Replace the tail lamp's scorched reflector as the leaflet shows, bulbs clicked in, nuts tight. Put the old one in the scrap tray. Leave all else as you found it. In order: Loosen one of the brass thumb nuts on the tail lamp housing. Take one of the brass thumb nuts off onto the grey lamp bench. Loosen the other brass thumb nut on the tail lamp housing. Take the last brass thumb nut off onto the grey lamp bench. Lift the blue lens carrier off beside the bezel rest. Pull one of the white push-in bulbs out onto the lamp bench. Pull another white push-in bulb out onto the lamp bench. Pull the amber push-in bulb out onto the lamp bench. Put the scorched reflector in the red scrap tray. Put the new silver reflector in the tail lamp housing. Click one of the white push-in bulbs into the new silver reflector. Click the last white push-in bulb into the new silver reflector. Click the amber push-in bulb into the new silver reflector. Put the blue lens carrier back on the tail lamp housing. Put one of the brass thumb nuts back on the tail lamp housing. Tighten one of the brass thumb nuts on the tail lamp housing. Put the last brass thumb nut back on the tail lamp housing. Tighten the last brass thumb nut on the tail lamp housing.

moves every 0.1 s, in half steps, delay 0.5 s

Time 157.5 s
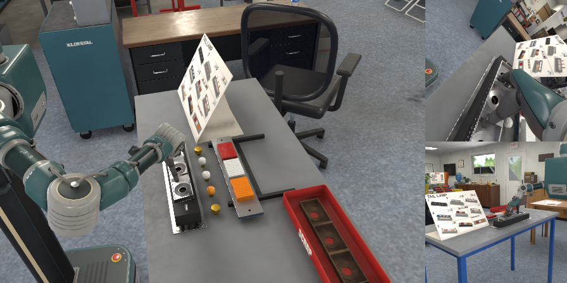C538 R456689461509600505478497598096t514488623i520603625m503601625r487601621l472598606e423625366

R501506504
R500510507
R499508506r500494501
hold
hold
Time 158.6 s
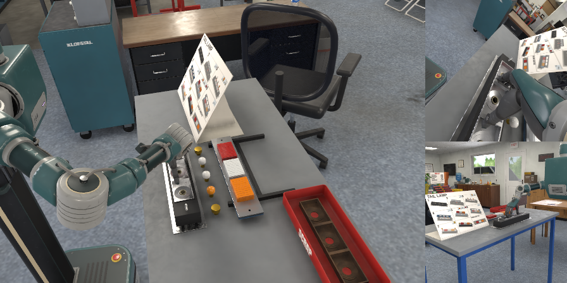C538 R457691462498600499478501598096t514487623i521602625m504600626r487600622l472598606e426625371

hold
R498506501
R498514501t500528505i500486503m500492500r500496501
Rt500509502i500495501m500497500r500499500
R497504502t500499500i500501500m500501500r500501500
Ri500502500m500502500r500502500l500501499
Rt500500499i500503499m500503500r500503500l500502499
Rt500499499i500503499m500503500r500503500l500503499
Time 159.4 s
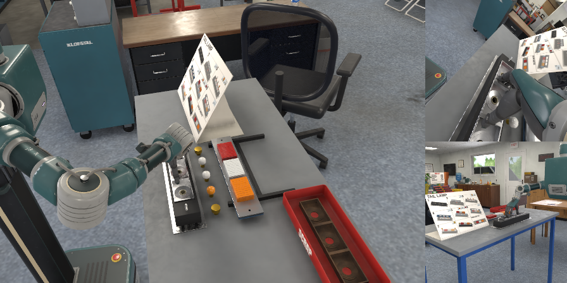C538 R457692462498600499478501598096t515487623i521602625m504600626r487600622l472598606e427626371

Rt500495497i500506497m500507498r500507498l500506497
Rt500496497m500508497r500508497l500506496
Rt500499499i500504497r500507497
Rt500501501l500504497
R498496501l500504497
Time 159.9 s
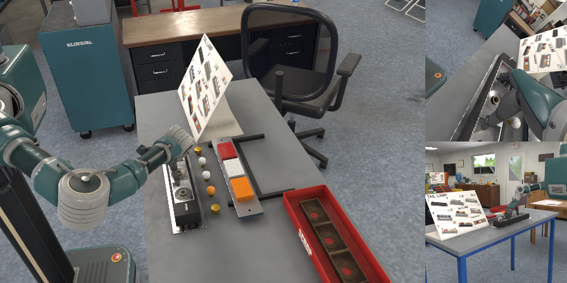C538 R457693462498600499478500598096t515485622i521604625m504602626r487602622l472599605e427626371

R498478501m500501500
R503458505t500503501i501500500m500497501r500498501l499501500
R526456523t500505502i500498501m500499500r500495503
R554468545t500515504i500492503m500496501
R579486564502498499500t500504502i500501500m500500501e544502579
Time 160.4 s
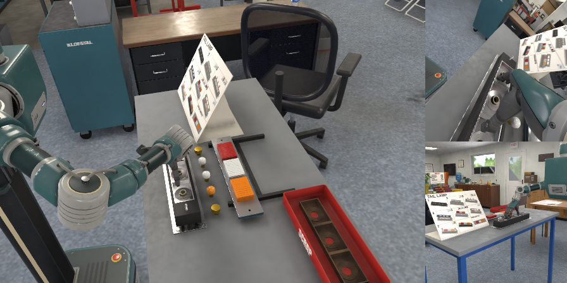C538 R457693462498600499478501598096t515482620i521606624m504611623r487611619l473604602e427626371

R587496568t500511502i500495501m500497501e543502589
R573500559502500496500t500494499i500505498m500500501
R553498544t500496499m500498501
R528498522
R509498509
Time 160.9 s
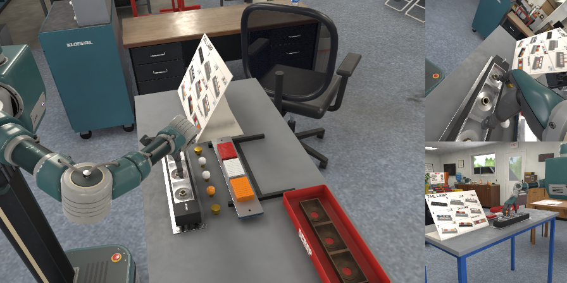C538 R464686467498600499478500598096t515491623i521601626m504608624r487607622l472604602e432624380

hold
hold
hold
hold
Ri501500500r500493501l500499501
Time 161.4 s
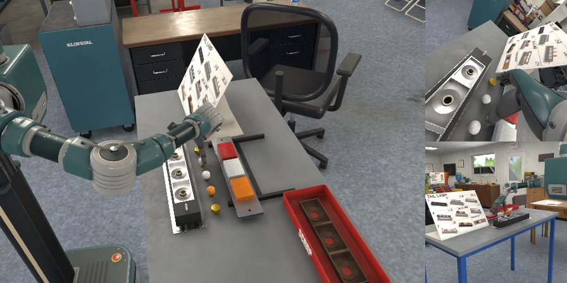C538 R479686478499600500478499598096t515488623i521606624m504606625r487607622l472604602e437625393

Ri502500500m501500500r500462496l502479507
Rm502500500r502437470l505448499
Ri502500500r503445450l507437472
Rr502473454l505459453
Rr501495475l502485461
Rl500500484
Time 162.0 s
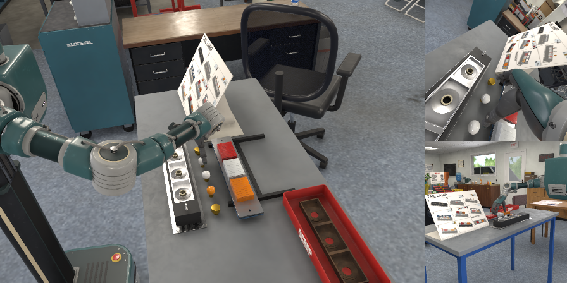C538 R479686478500600500478500598096t515488623i522606624m504606625r487594623l472600605e437625392

Rt500499500l501500497
Rr500500498l501500498
Rr500500498
Rt500501501i500499501m500499500r500500496l500501497
R498506501t500507501i500489501m500494500
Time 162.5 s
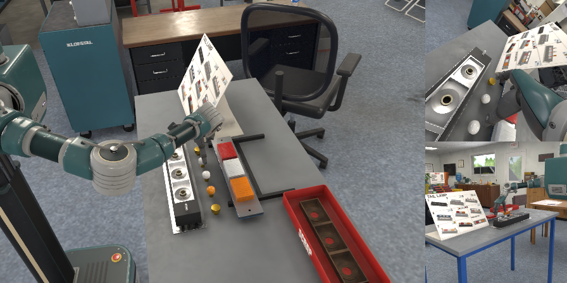C538 R479686478500600500478500598096t515489623i524606624m506606625r490540570l478538563e437625392

R498514501t500512501i500484501m500488500
R497522502t500513501m500488500
R497524502t500513500i500490500m500488500
R498526501t500513500i500488500m500488500
R498524501t500513500i500487500m500488500
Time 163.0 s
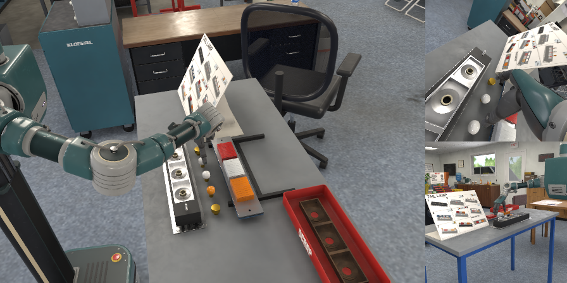C538 R479686478500600500478500598096t515490624i524603625m506605625r490540566l479539560e437625393

R498526501t500512500i500494500m500488500
R497532502t500504500i500495500m500495500
R498528501t500503500m500495500
R498514501t500499500i500499500m500499500
Rt500507499i500497499m500495499r500501499l500500499
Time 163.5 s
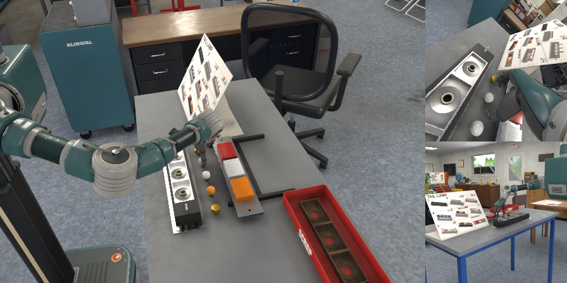C538 R479693478500600501478499598053t515512624i524579625m506583625r490540566l479539560e437628394

Rt500502500i500499500m500498500r500501500l500499500
Rt500506500i500493500m500492500
Rt500509501i500490501m500489501r500500501
Rt500511500i500489500m500488500
Rt500510500i500495500m500495500l500501500
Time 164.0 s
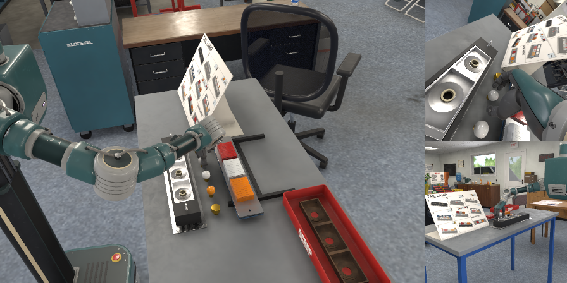C538 R479697478500600500478500598042t515519624i524575625m506576625r490540565l479539559e436631395

Rt500505500i500495500m500496500
Rt501507498i499496499m500496498r500500499
Rt502515495i499490497m500491496r500500497l501500497
R497500502t503525490i498487495m500488494
Rr500500497l501500497
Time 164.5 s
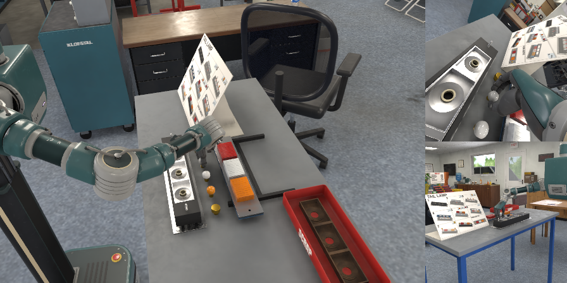C538 R479697478500600500478500598022t515528625i524565626m506564626r490540566l479539560e436631395

Rt502525491i498487496m500488496r500500497l501500497
R497486502r500500497
R498464501m499488495r500500497l500500498e505476497
R497436502r500500497l500500498
R492418503
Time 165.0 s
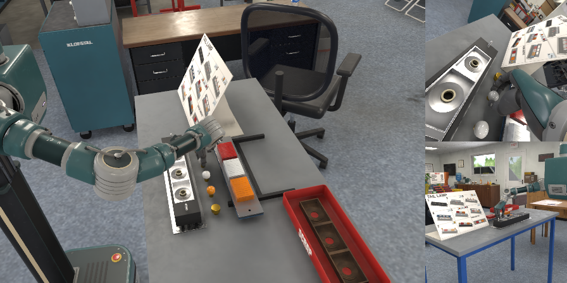C538 R479697478500600500478500598018t516530624i524563625m506563625r490540563l479539557e436631395

R469422507r500501497l500501498
R435442516
R407470524e495478472
R394488530499500498500e494480475
R411508526r499501499l500501499
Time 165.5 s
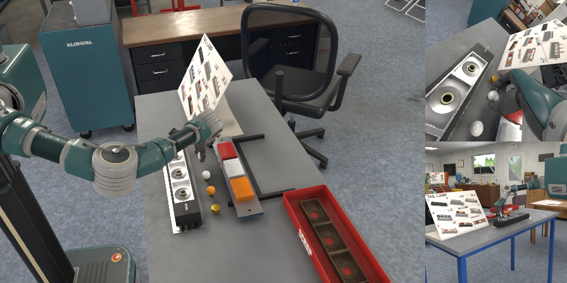C538 R478687479500600501478499598018t515530624i524563625m506562625r490540559l479539553e437625393

R439526518
R470530506
R490518502i497486495r500502499
hold
R497500502
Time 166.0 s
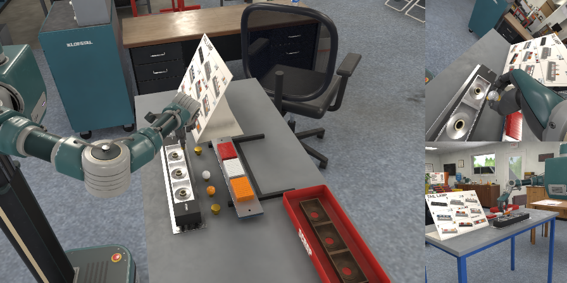C538 R458679484501600500478500598018t515530624i524563625m506562625r490541557l478541552e436620386

hold
R497500502t503528489i497484494m500487494
R498508504t504531487i497483494m500485494
R496514505t504532486m500485493
R496518505i498482493
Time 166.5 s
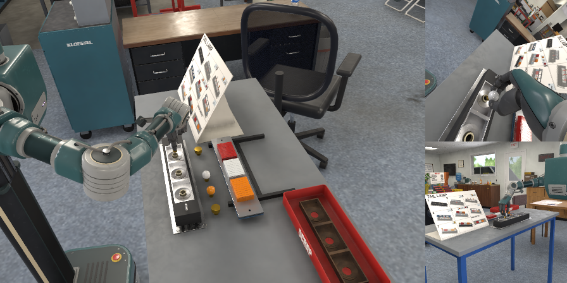C538 R455683484500600500478500598018t515530624i524563625m505562625r490543556l478541551e435622386

R497514502t503531487
R498514501
R498512501t503528489i496484494m499486494
R497508502t503526490i496486495m499487495
Rt503524491m500488495
R497500502t503523492i497487496m500489496
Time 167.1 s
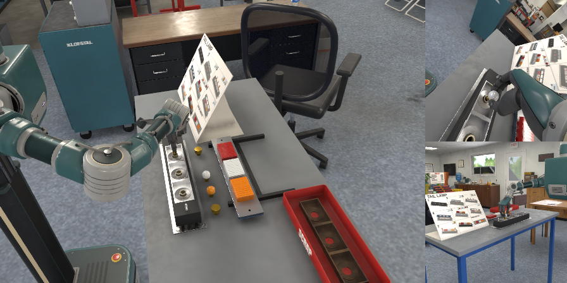C538 R454686485500600500478500598017t515530624i525563625m506562625r490543556l478541551e435623387

Rm500489495
hold
Rt502522492m500490495
hold
R498506501t502525491i498485495m500489495
